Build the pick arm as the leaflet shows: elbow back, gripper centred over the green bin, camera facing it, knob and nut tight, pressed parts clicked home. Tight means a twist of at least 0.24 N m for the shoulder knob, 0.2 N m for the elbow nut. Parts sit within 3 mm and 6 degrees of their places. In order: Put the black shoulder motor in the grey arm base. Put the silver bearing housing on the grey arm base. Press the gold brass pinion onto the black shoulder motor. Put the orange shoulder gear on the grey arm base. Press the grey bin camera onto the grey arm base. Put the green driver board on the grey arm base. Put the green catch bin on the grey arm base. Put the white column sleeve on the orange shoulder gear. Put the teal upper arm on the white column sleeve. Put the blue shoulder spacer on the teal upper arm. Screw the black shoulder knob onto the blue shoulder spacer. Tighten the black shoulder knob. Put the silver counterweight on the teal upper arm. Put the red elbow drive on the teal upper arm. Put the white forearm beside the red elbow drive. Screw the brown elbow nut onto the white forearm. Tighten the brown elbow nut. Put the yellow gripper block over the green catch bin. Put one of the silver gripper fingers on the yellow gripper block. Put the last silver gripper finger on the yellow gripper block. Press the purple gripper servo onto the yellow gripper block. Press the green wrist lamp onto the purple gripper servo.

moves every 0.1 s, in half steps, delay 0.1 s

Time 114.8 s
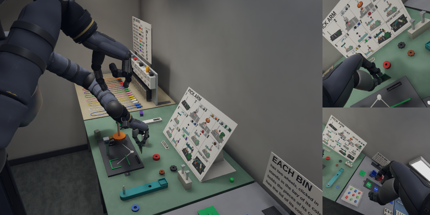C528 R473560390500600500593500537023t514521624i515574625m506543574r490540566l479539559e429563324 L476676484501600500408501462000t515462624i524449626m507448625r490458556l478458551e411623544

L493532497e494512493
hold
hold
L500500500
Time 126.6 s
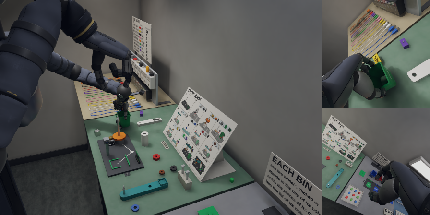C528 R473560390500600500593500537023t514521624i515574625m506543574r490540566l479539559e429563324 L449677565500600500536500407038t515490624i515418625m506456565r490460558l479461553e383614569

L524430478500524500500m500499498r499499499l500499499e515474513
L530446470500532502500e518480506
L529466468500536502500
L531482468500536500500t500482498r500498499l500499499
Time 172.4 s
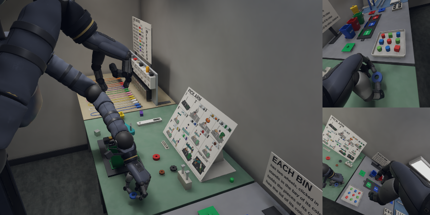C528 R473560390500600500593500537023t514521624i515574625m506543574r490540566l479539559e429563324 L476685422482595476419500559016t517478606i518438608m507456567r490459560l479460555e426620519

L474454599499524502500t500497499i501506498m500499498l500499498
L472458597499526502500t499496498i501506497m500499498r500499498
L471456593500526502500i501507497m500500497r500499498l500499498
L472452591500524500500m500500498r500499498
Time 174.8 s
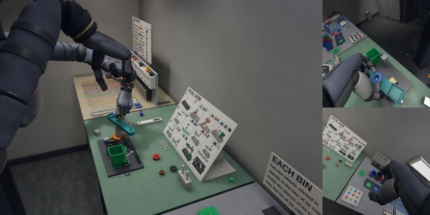C528 R473560390500600500593500537023t514521624i515574625m506543574r490540566l479539559e429563324 L447657518469595497487499599016t516478607i518438608m507456566r490458559l479459553e393592577

L508506498503500495500
L506508499
L504510501501500498500
L502512501
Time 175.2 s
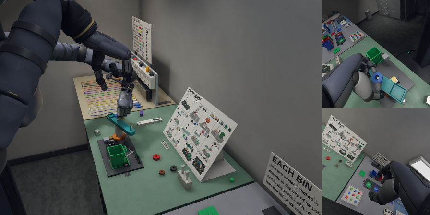C528 R473560390500600500593500537023t514521624i515574625m506543574r490540566l479539559e429563324 L448658518471596498487498599016t516478607i518438608m507456567r490458559l479459554e394593576

L502512500
L502512500
L502512500
L502512500
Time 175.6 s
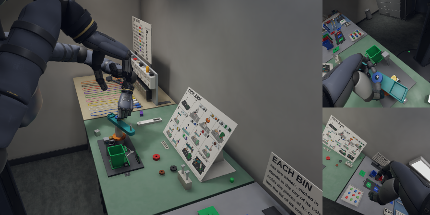C528 R473560390500600500593500537023t514521624i515574625m506543574r490540566l479539559e429563324 L449661518472596498487498599016t517478607i518438608m507456567r490458559l479459554e394594576

L502510500
L500510500
L500512502
L500514502
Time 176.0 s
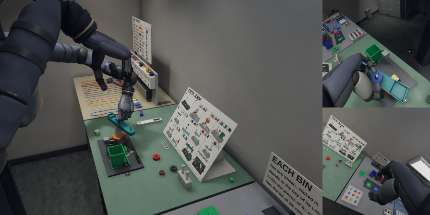C528 R473560390500600500593500537023t514521624i515574625m506543574r490540566l479539559e429563324 L449663518472596498487498599016t517478607i518438608m507456567r490458559l479459554e395595575

L500498500t499497499r500500501
L500492502r501500500
Lr500500499
Lm500499499
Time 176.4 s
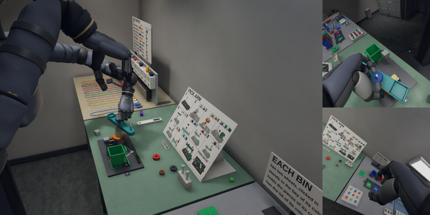C528 R473560390500600500593500537023t514521624i515574625m506543574r490540566l479539559e429563324 L449663518472596498487498599015t516477607i518438608m507456567r490458560l479459554e395595575

hold
hold
Lt500500499
Lm500501501r500500501
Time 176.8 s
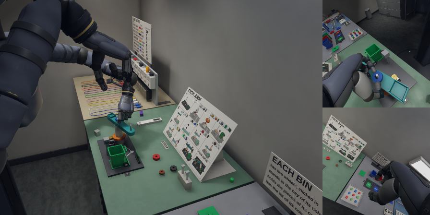C528 R473560390500600500593500537023t514521624i515574625m506543574r490540566l479539559e429563324 L449663518472596498487498599015t516477607i518438608m507455566r490458559l479459554e395595575

hold
hold
L500486500
L500474500
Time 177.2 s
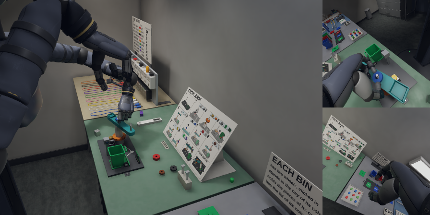C528 R473560390500600500593500537023t514521624i515574625m506543574r490540566l479539559e429563324 L449662518472596498487498599016t516478606i518438608m507456567r490458560l479459554e394595575

L500470500
L500474500
L500484498
L500494498
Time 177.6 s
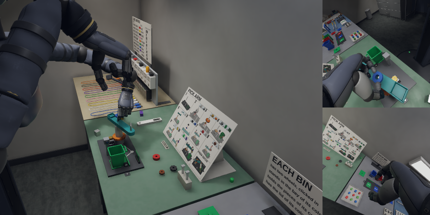C528 R473560390500600500593500537023t514521624i515574625m506543574r490540566l479539559e429563324 L449657518472596498487498599016t516478606i518438608m507456567r490458560l479459554e394593576

hold
hold
L498498500500500490500
L496496501499500480500
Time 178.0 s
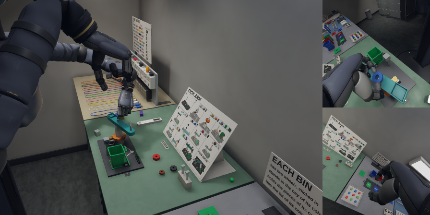C528 R474560390500600500593500537023t514521624i515574625m506543574r490540566l479539559e429563324 L449656518477597498487499599016t516478606i518438608m507456567r490458560l479459554e393593577

L496498499499500478500
L498502499500500482500
hold
L500502500
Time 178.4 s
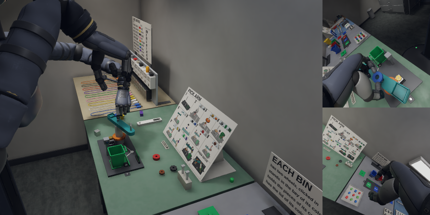C528 R473560390500600500593500537023t514521624i515574625m506543574r490540566l479539559e429563324 L449657518487599498487500599016t516478606i518438608m507456567r490458560l479459554e388592579

hold
hold
hold
L498504500500500498500
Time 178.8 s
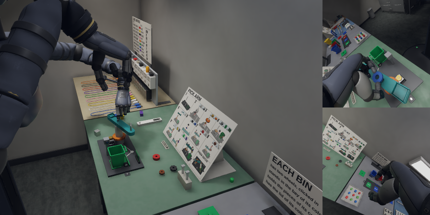C528 R473560390500600500593500537023t514521624i515574625m506543574r490540566l479539559e429563324 L449657518487599498487500599016t516478606i518438608m507456567r490458560l479459554e388592579

L500510502
L500510502
L500510500
L500512500
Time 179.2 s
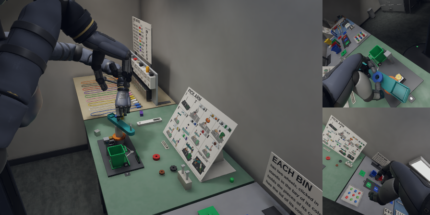C528 R473560390500600500593500537023t514521624i515574625m506543574r490540566l479539559e429563324 L449659518488599498487501599016t516478606i518438608m507456567r490458560l479459554e388593579

L500512500
L500510500
L500508500
L500508500
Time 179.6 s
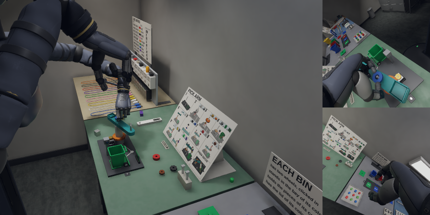C528 R473560390500600500593500537023t514521624i515574625m506543574r490540566l479539559e429563324 L449661518488599498487501599016t516478606i518438608m507456567r490458560l479459554e388594578

L500510500
L500512500
L500512500
L500512500
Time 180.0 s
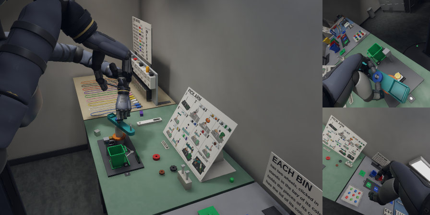C528 R473560390500600500593500537023t514521624i515574625m506543574r490540566l479539559e429563324 L449664518488599498487501599016t516478606i518438608m507456567r490458560l479459554e388595578

L500510502m500500501
L500506502
L500500500t500498500i501504498
Lm500500499
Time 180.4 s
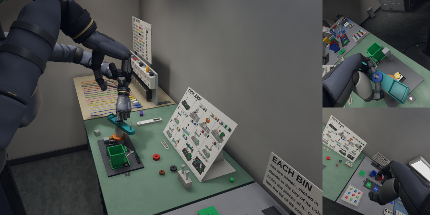C528 R473560390500600500593500537023t514521624i515574625m506543574r490540566l479539559e429563324 L449664518488599498487501599016t517478606i518438608m507456568r490458560l479459554e388595578

Lr500500499
Ll500500499
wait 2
L500500502t500499500i500503499
Lt500499500i500501500
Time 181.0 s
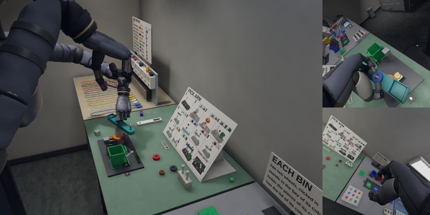C528 R473560390500600500593500537023t514521624i515574625m506543574r490540566l479539559e429563324 L449664518488599498487501599015t517478607i518438608m507456567r490458559l478459553e388595578

Lt500501500i500499500
Lt499503500i500497500
L500502500t499505500i500496499
Lt499507501i499491500m500500501r500500501l500500501
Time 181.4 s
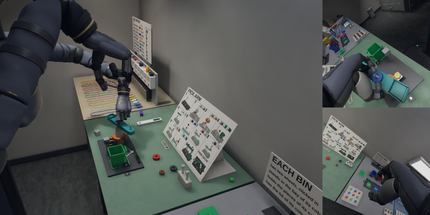C528 R473560390500600500593500537023t514521624i515574625m506543574r490540566l479539559e429563324 L449664518488599498487501599018t517479607i518436608m507456567r490458559l478459553e388595578

Lt498507502i499490500m500500504r500500503l500501504
Lt499507502i499493500m500500506r500500504
Ll501501504
Lt499504501m500500504r500500502
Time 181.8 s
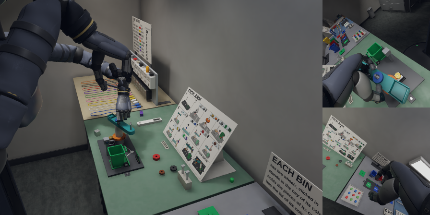C528 R473560390500600500593500537023t514521624i515574625m506543574r490540566l479539559e429563324 L449664518488599498487500599029t515486608i517426608m507457571r490458562l478460557e388595578

Li499500500r500500502
Ll500500502
Lt500501500r500500502
Lr500501501l500500501
Lt501500500r500501501
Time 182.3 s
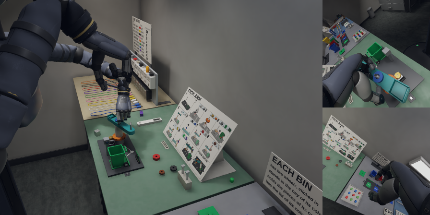C528 R473560390500600500593500537023t514521624i515574625m506543574r490540566l479539559e429563324 L449664518488599498487500599031t515487608i516426608m507457574r490459565l479461560e388595578

hold
Lt501499500
hold
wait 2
Lt500499501
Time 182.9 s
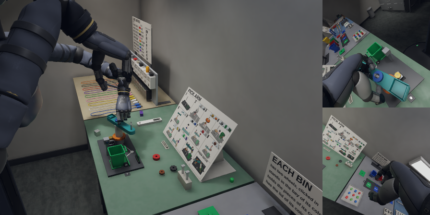C528 R473560390500600500593500537023t514521624i515574625m506543574r490540566l479539559e429563324 L449664518488599498487500599030t516486608i516426608m507457574r490459566l479461560e388595578

hold
hold
hold
hold
hold
hold
hold
Lt500499500
hold
hold
hold
hold
hold
Lt500501500
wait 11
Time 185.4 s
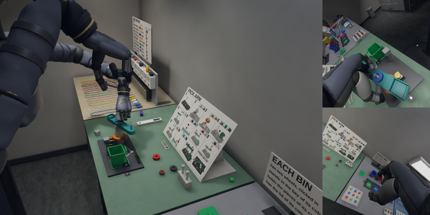C528 R473560390500600500593500537023t514521624i515574625m506543574r490540566l479539559e429563324 L449664518488599498487500599029t516485608i516426608m507457574r490459566l479461560e388595578

Lt501500501
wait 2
Lt500500501
L498492499
L498468499
L505442497500496500500t500499499
L520430487500488500500t500497498
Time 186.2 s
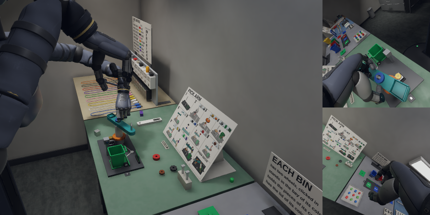C528 R473560390500600500593500537023t514521624i515574625m506543574r490540566l479539559e429563324 L450658518488599498486500599029t516485609i516426608m507457574r490459566l479461560e388593579

L533438476501478498500t501496498
L546464467501470498500
L551490463501466498500
L553504465501464498500
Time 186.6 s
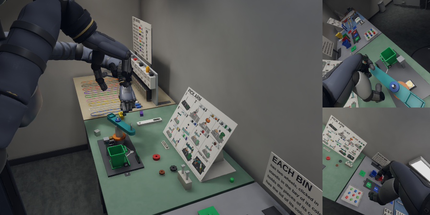C528 R473560390500600500593500537023t514521624i515574625m506543574r490540566l479539559e429563324 L459649511490599497465500594025t516482607i516426608m507457574r490459566l479461560e392591578

L553512465501464498500
L553516463501464496500e535508481
L552518461501462496500
L554518460501462498500
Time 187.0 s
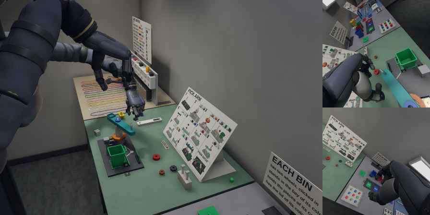C528 R473560390500600500593500537023t514521624i515574625m506543574r490540566l479539559e429563324 L471652503493600495441500580025t517481607i516426608m507457574r490459566l479461560e399594573

L554520460501464498500
L552520459503464495500
L548520460503462497500
L550520459503462497500
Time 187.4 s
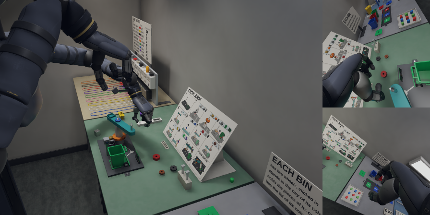C528 R473560390500600500593500537023t514521624i515574625m506543574r490540566l479539559e429563324 L482656494495600495421499561025t517481607i516426608m507457574r490459566l479461560e408598566

L552522461503464497500
L553522463503464497500
L553520463503462497500
L554520460504462499500
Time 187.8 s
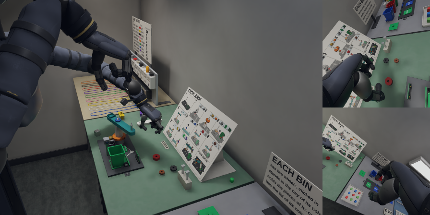C528 R473560390500600500593500537023t514521624i515574625m506543574r490540566l479539559e429563324 L494661485498600496407499537025t517481607i516426608m507457574r490459566l479461560e417605555

L554522460504462499500
L554526460503462497500e542520426
L554532460503464497500
L555536464504464499500
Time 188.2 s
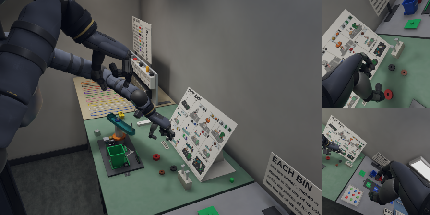C528 R473560390500600500593500537023t514521624i515574625m506543574r490540566l479539559e429563324 L506666477499600497400500509025t517481607i516426608m507457574r490459566l479461560e426609538

L554546467504464499500
L546562469504466499500
L534572471504472499500
L520568481504484499500
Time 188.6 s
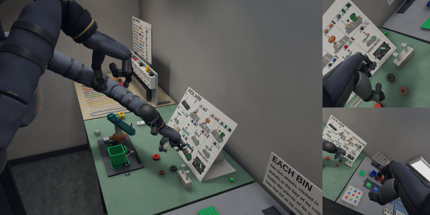C528 R473560390500600500593500537023t514521624i515574625m506543574r490540566l479539559e429563324 L517679470499600499401499485025t517481607i516426608m507457574r490459566l479461560e431614517

L508552492502492500500
L502526500
hold
hold
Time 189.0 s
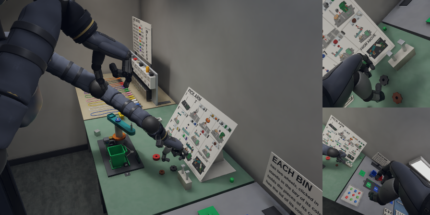C528 R473560390500600500593500537023t514521624i515574625m506543574r490540566l479539559e429563324 L518685468500600500402500481025t517481607i516426608m507457574r490459566l479461560e431615511

hold
Li500499501
Lt501503506i499494508
Lt501511514i498483515
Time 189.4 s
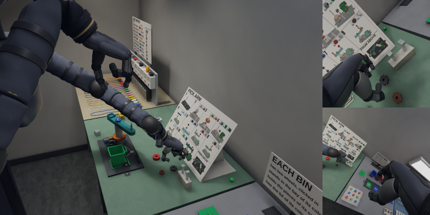C528 R473560390500600500593500537023t514521624i515574625m506543574r490540566l479539559e429563324 L518685468500600500402500481026t517482608i516424610m507457574r490459566l479461560e431615511

Lt500522516i499474514
Lt500526511
Lt498520503i501490502
Li501495499
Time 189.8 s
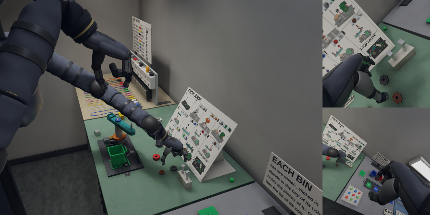C528 R473560390500600500593500537023t514521624i515574625m506543574r490540566l479539559e429563324 L518685468500600500402500481066t517508624i515398624m507457574r490459566l479461560e431615511

Lt498504499
L500500500
Li500499500
hold
hold
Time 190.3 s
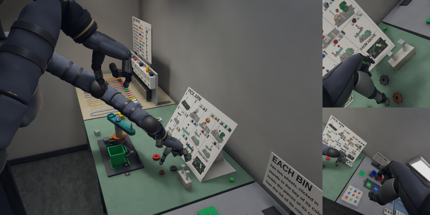C528 R473560390500600500593500537023t514521624i515574625m506543574r490540566l479539559e429563324 L518686468500600500402500481072t515512623i515394623m507457574r490459566l479461560e431615511

hold
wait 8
Lt500488502i500513502
Lt500484502i500517502
Lt500485501i500516501
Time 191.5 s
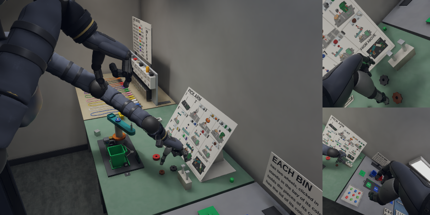C528 R473560390500600500593500537023t514521624i515574625m506543574r490540566l479539559e429563324 L518686468500600500402500481056t515503625i515406626m507457574r490459566l479461560e431615511

Lt500490500i500511500
Lt500491500i500510500
Lt500495500i500504500
Li500504500
